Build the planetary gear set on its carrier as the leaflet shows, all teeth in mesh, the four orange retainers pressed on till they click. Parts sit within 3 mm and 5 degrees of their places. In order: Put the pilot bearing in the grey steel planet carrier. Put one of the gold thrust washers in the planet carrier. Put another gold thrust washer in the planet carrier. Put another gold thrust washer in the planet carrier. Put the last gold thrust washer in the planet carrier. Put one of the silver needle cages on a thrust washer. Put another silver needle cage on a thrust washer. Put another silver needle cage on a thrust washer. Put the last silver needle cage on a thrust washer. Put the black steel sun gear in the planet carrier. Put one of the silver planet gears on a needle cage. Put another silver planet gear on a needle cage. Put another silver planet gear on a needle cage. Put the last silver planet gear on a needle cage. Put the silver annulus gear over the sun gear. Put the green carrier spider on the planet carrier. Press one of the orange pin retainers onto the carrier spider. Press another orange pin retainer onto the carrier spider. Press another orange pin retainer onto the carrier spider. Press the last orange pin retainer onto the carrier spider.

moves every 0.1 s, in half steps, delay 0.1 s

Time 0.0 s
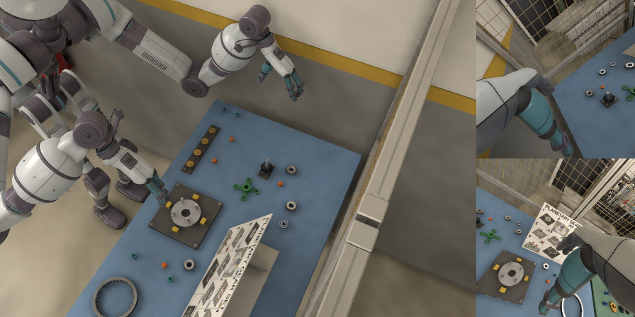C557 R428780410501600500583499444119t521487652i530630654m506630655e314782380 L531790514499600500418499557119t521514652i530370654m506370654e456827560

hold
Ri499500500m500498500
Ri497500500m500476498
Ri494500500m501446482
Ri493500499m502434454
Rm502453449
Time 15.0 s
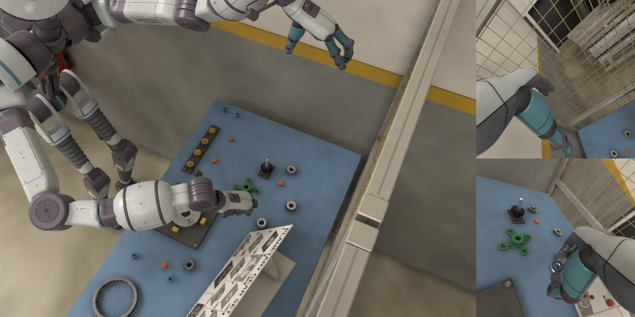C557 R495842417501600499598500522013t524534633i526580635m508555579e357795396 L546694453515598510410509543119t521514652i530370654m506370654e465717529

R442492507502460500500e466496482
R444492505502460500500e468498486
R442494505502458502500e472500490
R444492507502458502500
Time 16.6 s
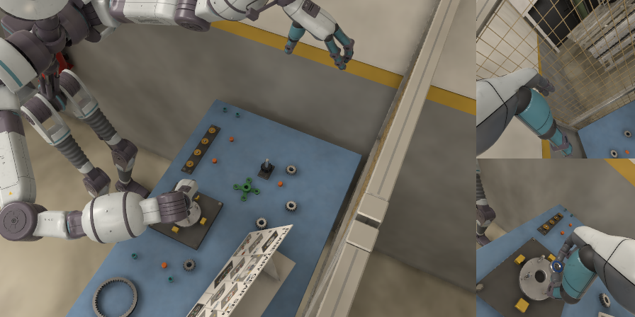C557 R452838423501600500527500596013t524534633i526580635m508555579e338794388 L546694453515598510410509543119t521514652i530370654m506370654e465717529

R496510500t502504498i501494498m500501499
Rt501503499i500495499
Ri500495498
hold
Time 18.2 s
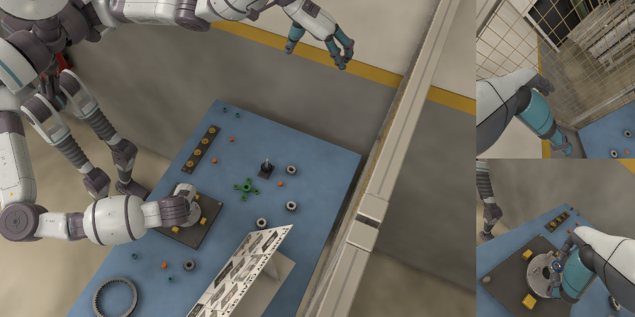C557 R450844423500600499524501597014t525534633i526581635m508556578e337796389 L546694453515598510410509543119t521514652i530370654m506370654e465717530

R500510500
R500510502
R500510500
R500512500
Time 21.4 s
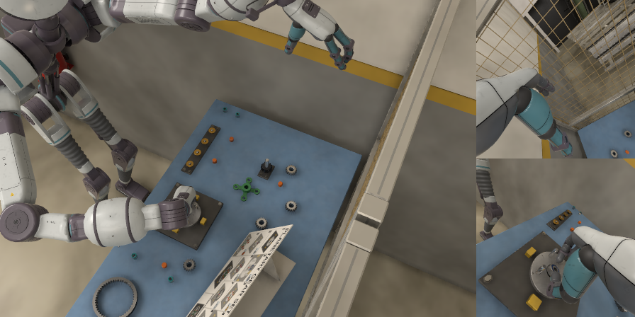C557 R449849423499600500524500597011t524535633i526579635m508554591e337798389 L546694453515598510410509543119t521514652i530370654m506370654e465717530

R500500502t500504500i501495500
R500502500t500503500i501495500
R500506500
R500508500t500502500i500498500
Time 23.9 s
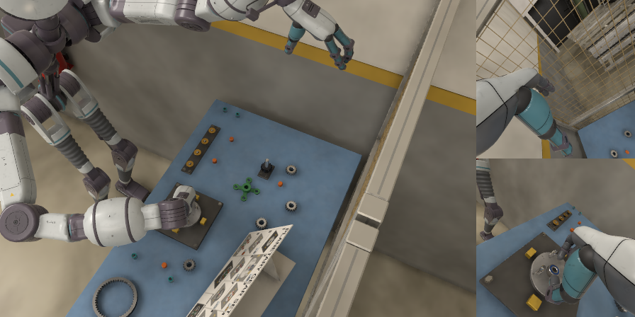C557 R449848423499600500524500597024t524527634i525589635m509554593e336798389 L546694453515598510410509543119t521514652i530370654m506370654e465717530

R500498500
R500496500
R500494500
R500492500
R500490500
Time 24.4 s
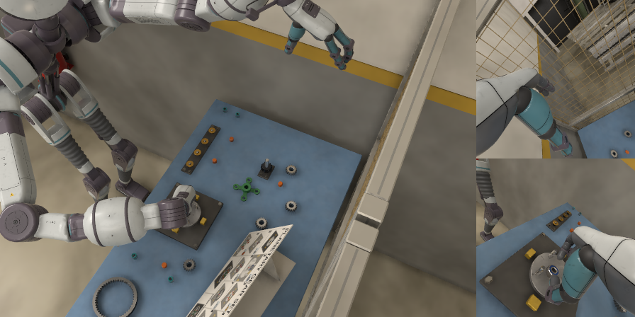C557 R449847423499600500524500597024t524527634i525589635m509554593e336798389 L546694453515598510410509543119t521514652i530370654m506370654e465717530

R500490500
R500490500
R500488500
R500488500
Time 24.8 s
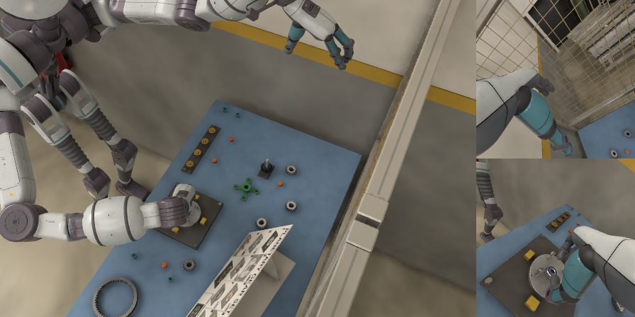C557 R449845423499600500524500597024t524527634i525589635m509554593e336797389 L546694453515598510410509543119t521514652i530370654m506370654e465717530

R500488500
R500488500
R500488500500502500500
R500488500500510500500
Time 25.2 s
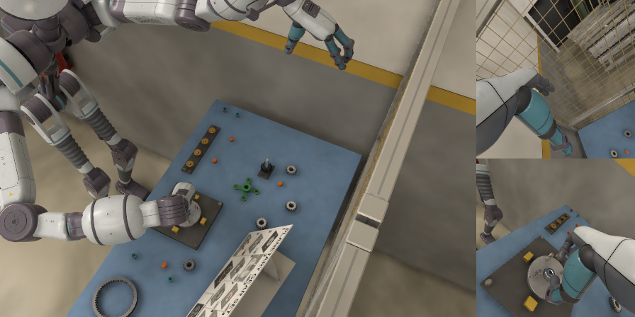C557 R449843423499600500524500597024t524527634i525589635m509554593e337796389 L546694453515598510410509543119t521514652i530370654m506370654e465717530

R500488500500520500500
R500488500500530500500e470492488
R500488500500536500500e464490488
R500488498500540500500
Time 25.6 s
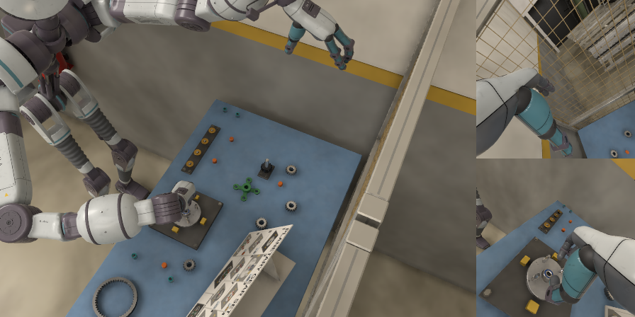C557 R449841423499600500539501592024t524527634i525589635m509554593e333795387 L546694453515598510410509543119t521514652i530370654m506370654e465717530

R500488500500542498500
R498494502500542498500
R498496500500540498500
R498502500502540498500
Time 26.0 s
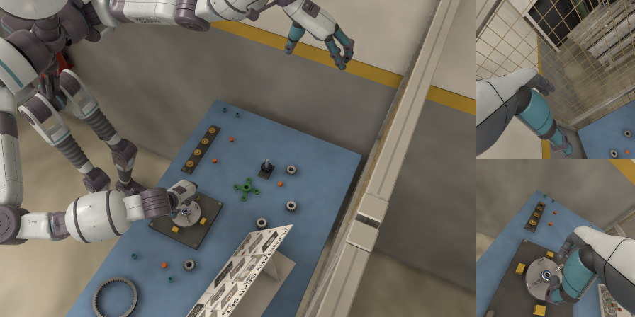C557 R449839423499600500564501577024t524527634i525589635m509554593e326794385 L546694453515598510410509543119t521514652i530370654m506370654e465717530

R498508500502540498500
R498512502500542500500
R500512500500542500500e474496494
R500512500500540498500
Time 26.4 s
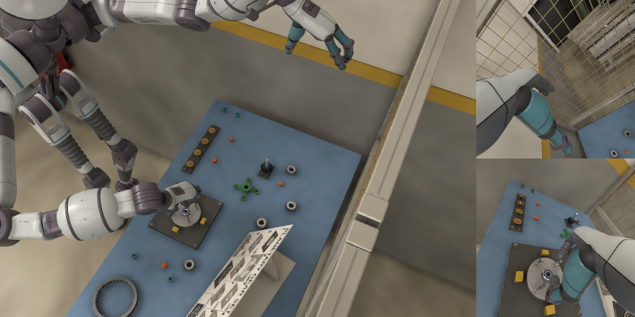C557 R449840423499600500583501555024t524527634i525589635m509554593e319795384 L546694453515598510410509543119t521514652i530370654m506370654e465717530

R500512500500540498500
R498512500500540500500
R500510502500542500500
R500512502498542500500
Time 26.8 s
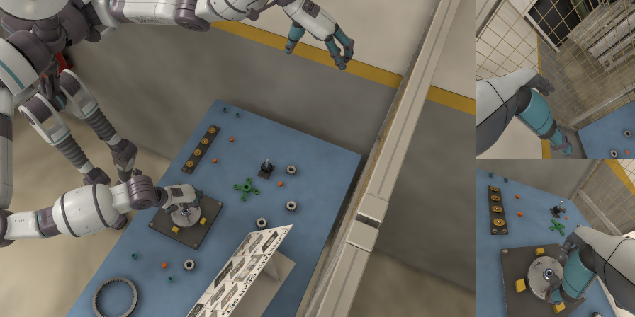C557 R449843423499600501596501529024t524527634i525589635m509554593e315795384 L546694453515598510410509543119t521514652i530370654m506370654e465717530

R500512502498540498500
R500512500500540500500
R500512500500540500500
R500514500498538500500
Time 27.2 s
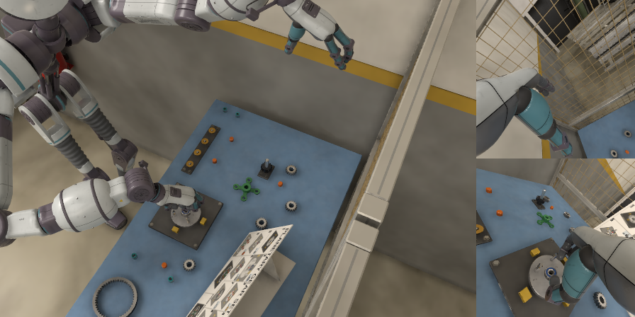C557 R449845423500600501600500501024t524527634i525589635m509554593e314798385 L546694453515598510410509543119t521514652i530370654m506370654e465717529

R500512502498534500500
R500512500498526500500e506510506
R500512500498518500500
R500512500498510500500
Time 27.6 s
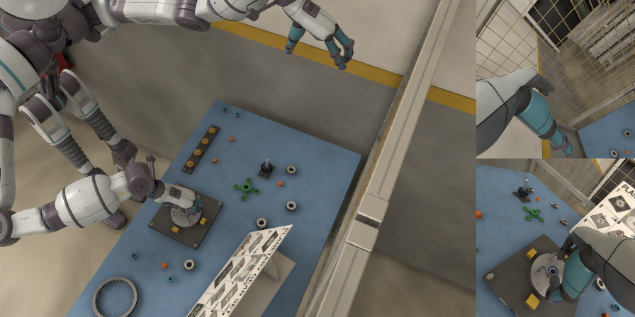C557 R449847423500600500598500479024t524527634i525589635m509554593e315802387 L546694453515598510410509543119t521514652i530370654m506370654e465717530

R498514502
R500512500
R500510500500500500500
R500510502
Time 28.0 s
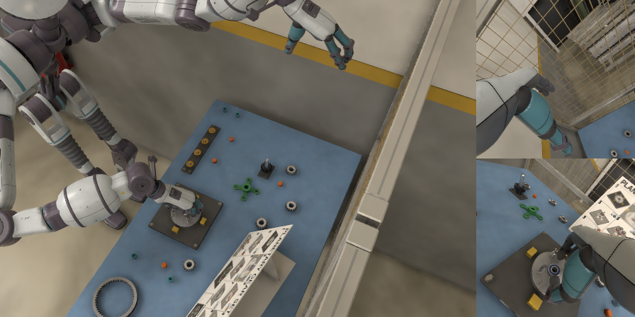C557 R449850423500600500597500476024t524527634i525589635m509554593e315803387 L546694453515598510410509543119t521514652i530370654m506370654e465717530

R500508502
hold
R500502500
hold
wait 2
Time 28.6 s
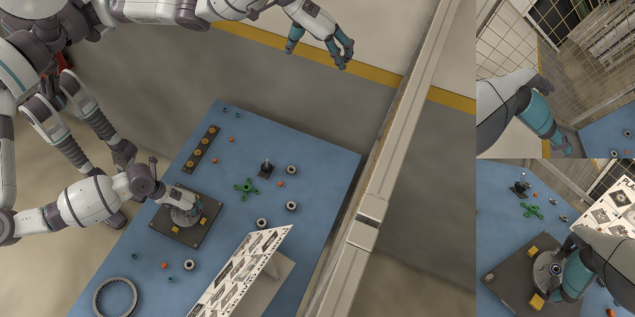C557 R449851423500600500597500476024t524527634i525589635m509554593e315803388 L546694453515598510410509543119t521514652i530370654m506370654e465717530

R500502498
R500504498
R498506498
R498506498
R500506498
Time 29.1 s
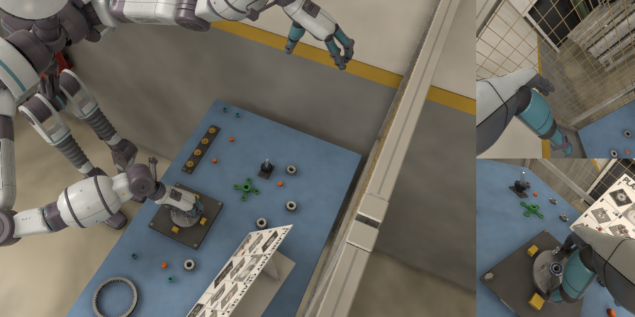C557 R449852423500600500597500476024t524527634i525589635m509554593e315804388 L546694453515598510410509543119t521514652i530370654m506370654e465717530

R500506500
hold
R500504500
R500504500
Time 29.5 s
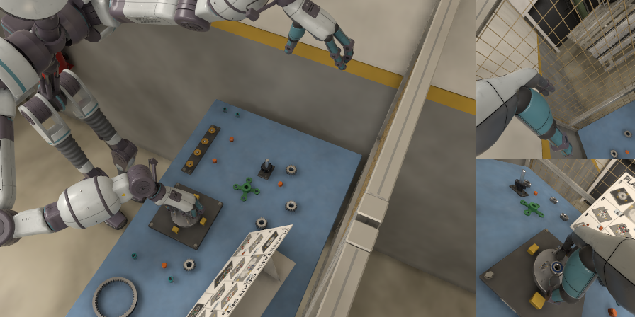C557 R449853423500600500597500476024t524527634i525589635m509554593e314804388 L546694453515598510410509543119t521514652i530370654m506370654e465717530

R500506500
R500500500
hold
hold
hold
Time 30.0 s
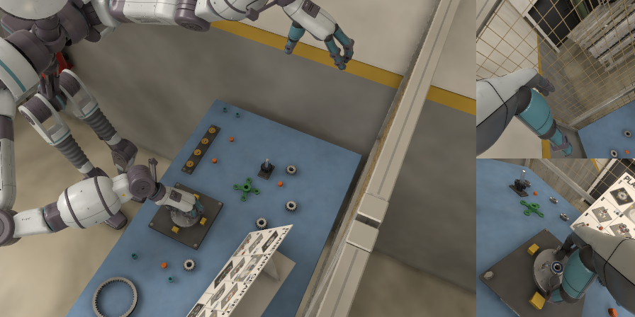C557 R449853423500600500597500476024t524527634i525589635m509554593e314804388 L546694453515598510410509543119t521514652i530370654m506370654e465717530

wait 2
Rt500501500i500499501
Rt500505499i500496500
Rt500505500i500495500
Rt500504500i501495500
Rt500502500i501495500
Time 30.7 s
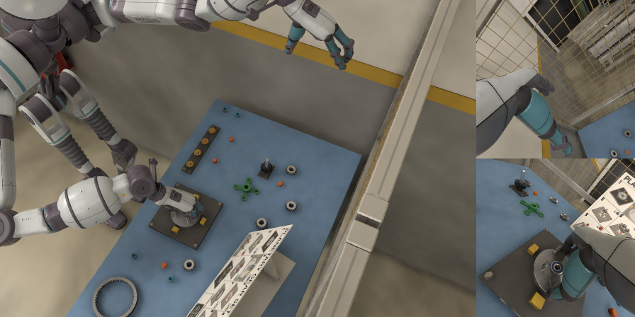C557 R449853423500600500597500476018t524531633i525585635m509554593e314804388 L546694453515598510410509543119t521514652i530370654m506370654e465717530

Ri501495500
Rt500502500i499500500
Rt500503500i500501500
Rt500504500
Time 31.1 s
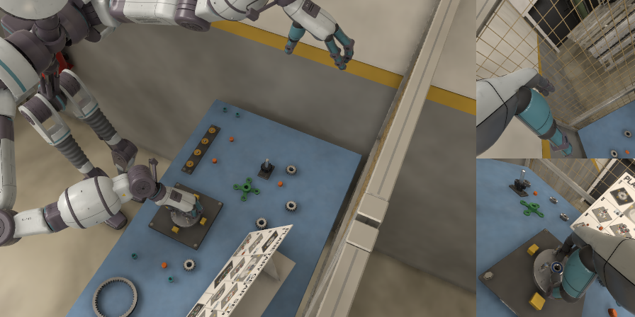C557 R449853423500600500597500476014t524534633i526582635m509554593e315804388 L546694453515598510410509543119t521514652i530370654m506370654e465717530

Rt500499500i500498500
Rt500501499i500495499m500500498
Rm500500496
Rt501503499
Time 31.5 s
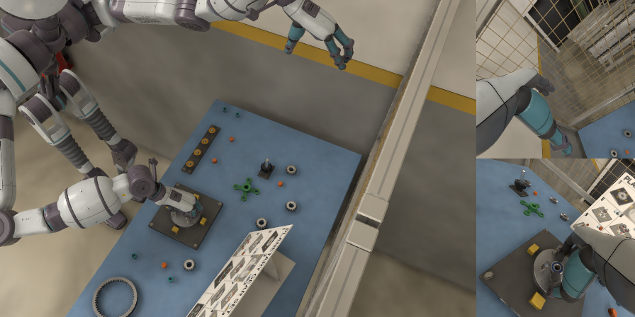C557 R449853423500600500597500476013t524534633i526582635m509554592e314804388 L546694453515598510410509543119t521514652i530370654m506370654e465717530

Ri501495499m500500496
Rt500503499i500496499m500500496
Ri501496499
Rm500500498
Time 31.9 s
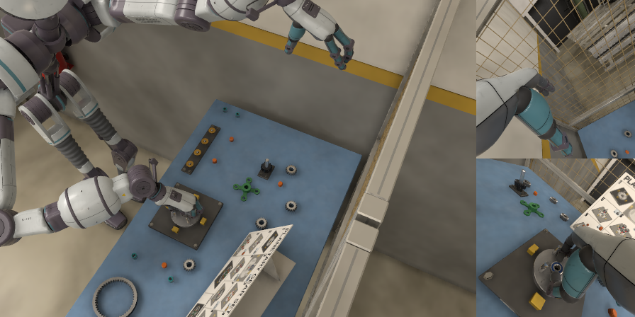C557 R449853423500600500597500476013t524535633i526581636m509554586e315804388 L546694453515598510410509543119t521514652i530370654m506370654e465717530

Rm500500498
Rt500503499i501495498m500501498
Rt500504499m500501497
Ri500494498m500501497
R500500500t500505498m500500497
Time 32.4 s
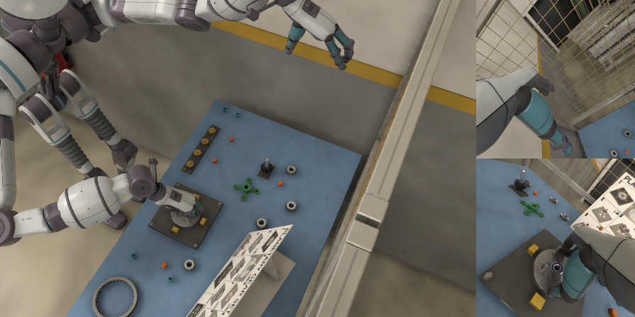C557 R449853423500600500597500476013t524535633i526581635m509555583e315804388 L546694453515598510410509543119t521514652i530370654m506370654e465717530

R500498500i501493497m500500497
R498496500
R498494500
R500494500
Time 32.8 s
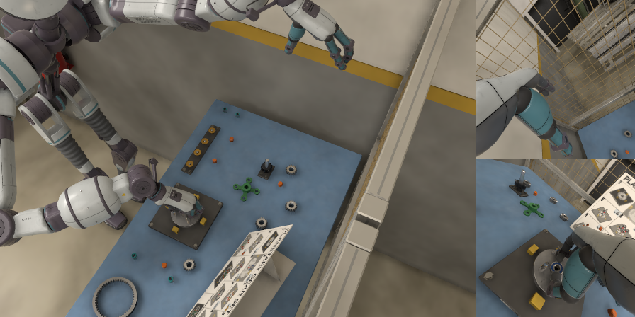C557 R449853423500600500597500476013t524535633i526581635m509555579e315804388 L546694453515598510410509543119t521514652i530370654m506370654e465717530

R500492500
R500490500t501504498i501495498
R500490500t500503499i500497499
R500492500t500502499i500498499m500500501
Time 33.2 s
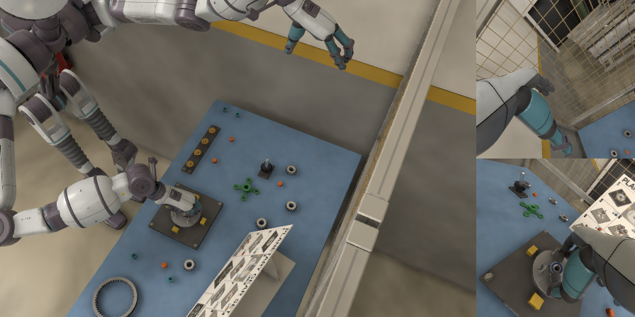C557 R449851423500600500597500476013t524535633i526581635m509555579e315804388 L546694453515598510410509543119t521514652i530370654m506370654e465717530

R500492500m500500502
R500488500
R500482500m500500502
R500476500
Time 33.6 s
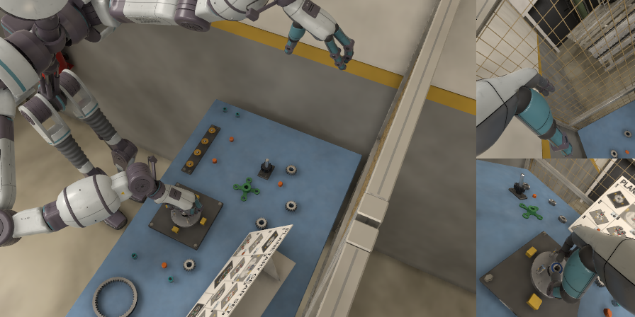C557 R449849423500600500597500476013t524535633i526581635m509555581e315803387 L546694453515598510410509543119t521514652i530370654m506370654e465717530

R500470500
R500468500
R500468500
R500478500
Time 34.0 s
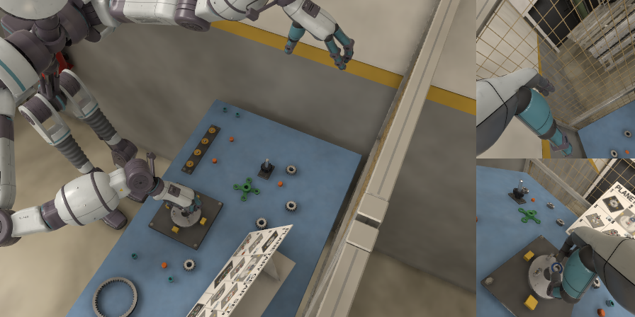C557 R449843423500600500597500476013t524535633i526581635m509555582e315801387 L546694453515598510410509543119t521514652i530370654m506370654e465717530

R500490500
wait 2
R500496500
R500488500
R502478502
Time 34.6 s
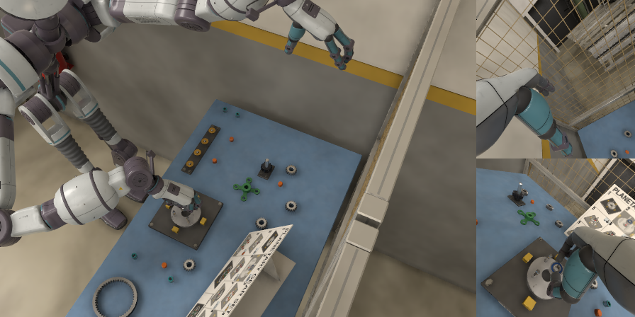C557 R449841423500600500597500476013t524535633i526581635m509555582e316800386 L546694453515598510410509543119t521514652i530370654m506370654e465717530

R504472508
R516470526
R527476546e548498507
R541486568
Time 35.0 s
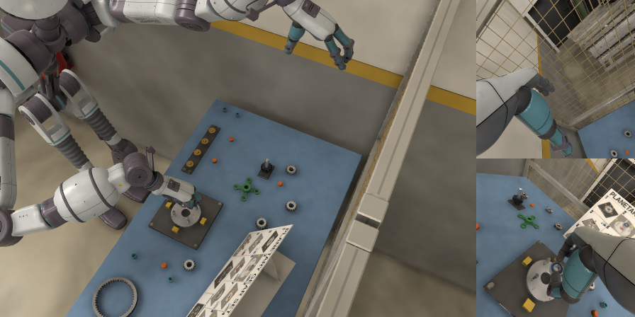C557 R450836425500600500597500476013t524535633i526581635m509555582e318799386 L545694453515598510410509543119t521514652i530370654m506370654e465717530

R549498581
R551512585t501503499i501496499
R549526583m500500499e576528535
R547538581
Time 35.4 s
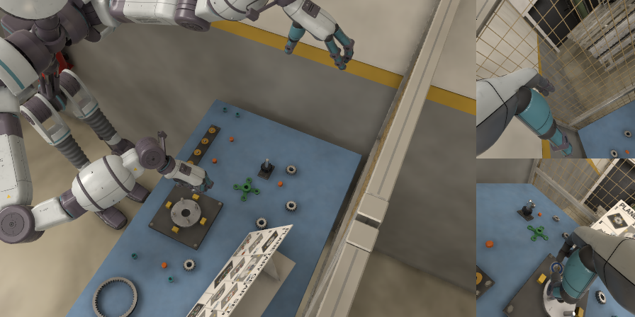C557 R459835440500600500597500476013t524535633i526581635m509555582e333803391 L546694453515598510410509543119t521514652i530370654m506370654e465717530

R545544577i500497499
R537550568t500504499m500500499
R531552554i500496499
R520552534t500505498i501495498m500500498
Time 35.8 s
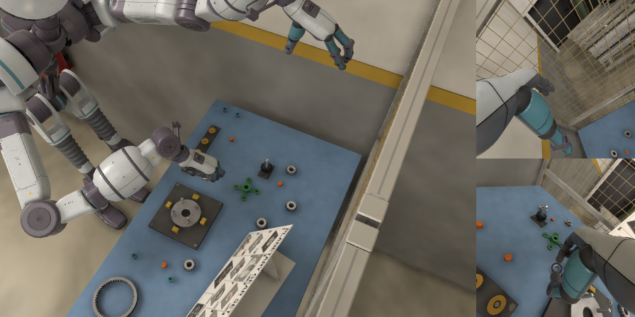C557 R468844455500600500597500476013t525534633i526580635m509555581e346809399 L546694453515598510410509543119t521514652i530370654m506370654e465717530

R508550514t500506498e502520512
R500538502e492512504
R498524498i501494498e492506500
R500512500i501495498
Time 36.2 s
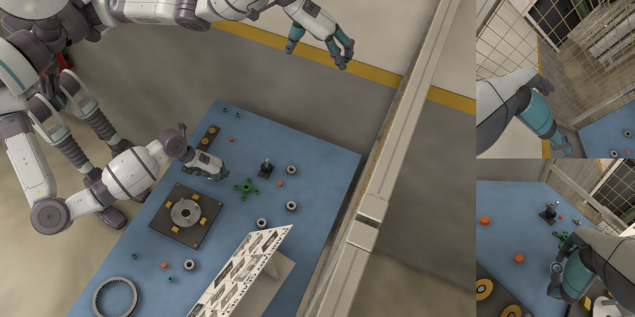C557 R471853459500600499597500476013t524534633i526580635m509555579e348814402 L546694453515598510410509543119t521514652i530370654m506370654e465717530

Rt500504498i500497499
Rt501503499i500498499m500500501
Rm500500502
Rm500500503
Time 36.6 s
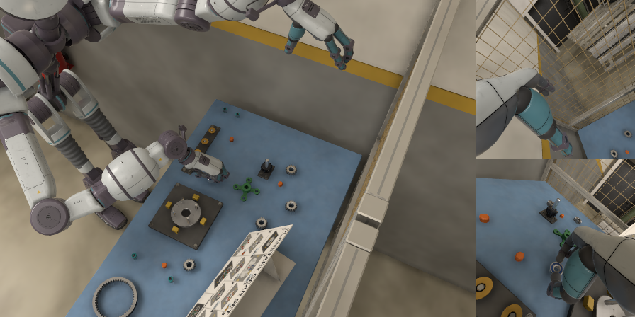C557 R471855459500600500597500476013t524534633i526580635m509555579e348814402 L546694453515598510410509543119t521514652i530370654m506370654e465717530

R498502500502500500500
R498504500
R498506500
R500508500
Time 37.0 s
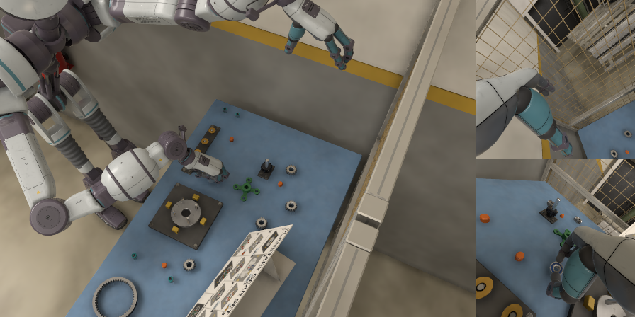C557 R471855459500600500597500476013t525534633i526580635m509555582e348815402 L546694453515598510410509543119t521514652i530370654m506370654e465717530

R500508500
R500508500
R500506500
R500508500
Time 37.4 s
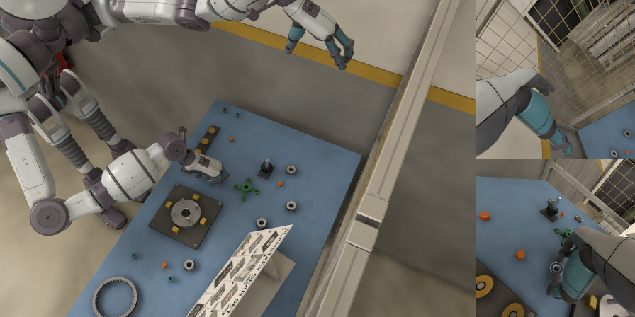C557 R471857459500600500597500476013t525534633i526580635m509555582e347815403 L546694453515598510410509543119t521514652i530370654m506370654e465717530

R500508500
R500500500t500503499
Rt500503499i501496499
hold
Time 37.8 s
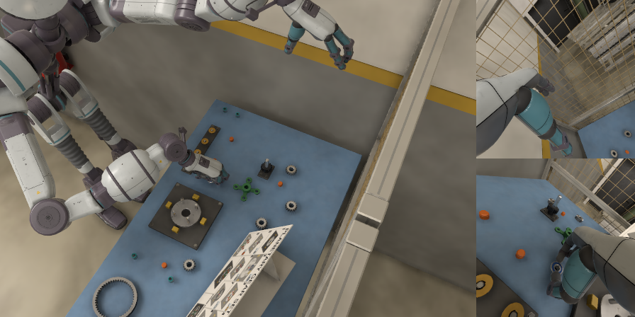C557 R471858459500600501597500476013t525535633i526581635m509555582e347816403 L545694453515598510410509543119t521514652i530370654m506370654e465717530

Rt500504499m500500499
Rm500500498
hold
hold
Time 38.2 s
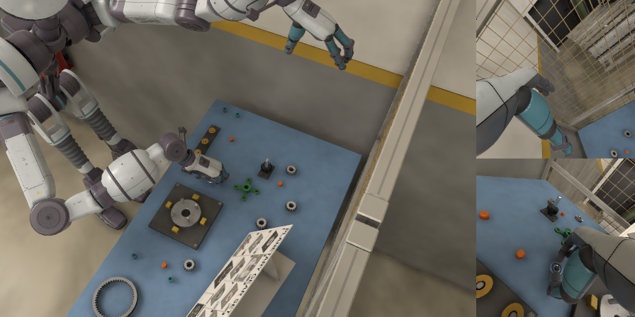C557 R471857459500600500597500476013t524535633i526580635m509555581e347816403 L546694453515598510410509543119t521514652i530370654m506370654e465717530

Rt500502499i500498499
R500498502t500499500i500500499m500500501
Ri500501500
R500498500t500499500
Rt500498500i500503500m500500502
Rt500495500i499506500m500499506
R500496500t500491502i499509500m500500507
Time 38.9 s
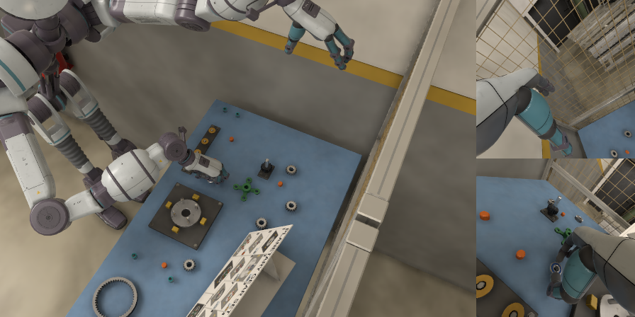C557 R471857459500600500597500476015t524534633i526582635m509555582e347816403 L546694453515598510410509543119t521514652i530370654m506370654e465717530

R500490500t500493500i499508500m500500507
R500478500m500500506
R498470500
R498472498
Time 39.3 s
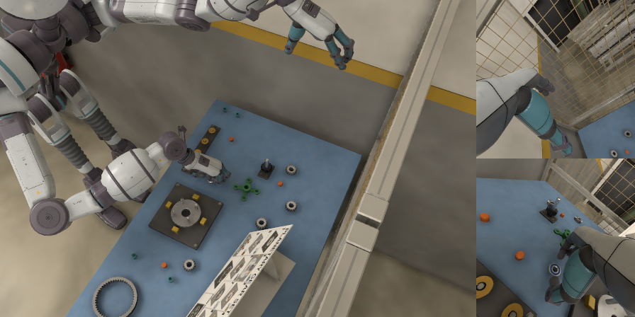C557 R471855459500600500597500476027t524525634i525591635m509555591e347815402 L546694453515598510410509543119t521514652i530370654m506370654e465717530

R496480498
R498488498
hold
hold
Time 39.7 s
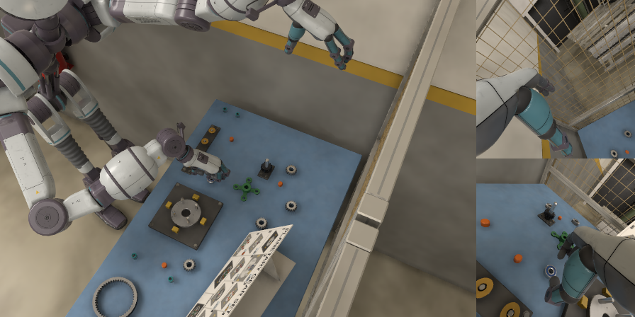C557 R470851459500600501597500476028t524525633i525592635m509555592e348813402 L546694453515598510410509543119t521514652i530370654m506370654e465717530

R500502500
R502510502498500502500
R502522504
R502530504
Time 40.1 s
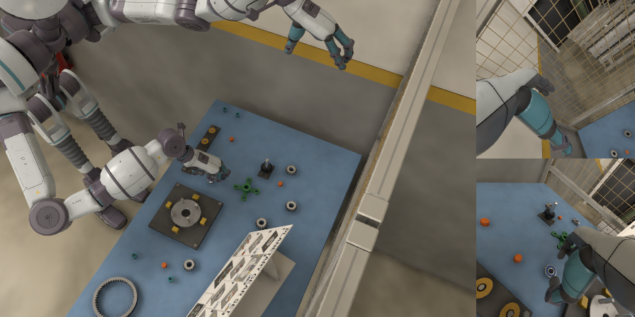C557 R470852459499600500597501476028t524525633i525592635m509555592e348814402 L546694453515598510410509543119t521514652i530370654m506370654e465717530

R502534502t500502500i500498500
R500528500t500505500i500495500
R500520500
Rt500504500i500495500e498498498
